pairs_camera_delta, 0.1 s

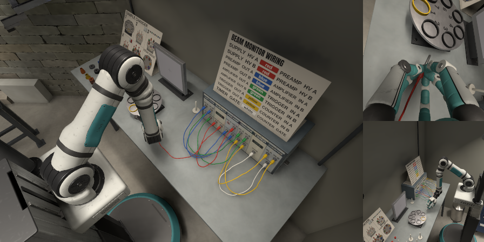R -161 21 1197, -15 -16 97, 99 3 16, 6, tips 0 -10 143, 10 -3 143, 5 7 142, -5 14 145, -13 -9 145. Base. Camera 1064, -7 -56 -82

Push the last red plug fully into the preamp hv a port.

position x=+22 y=-25 z=-37 rotation rx=+0.3 ry=+4.7 rz=+3.6 grip=-6 thumb thumb_x=+0 thumb_y=+5 thumb_z=-3 index index_x=-8 index_y=+3 index_z=-4 middle middle_x=-4 middle_y=-6 middle_z=-4 ring ring_x=+3 ring_y=-13 ring_z=-7 little little_x=+10 little_y=+8 little_z=-6 | base forward=+0 left=+0 turn_left=+0.0
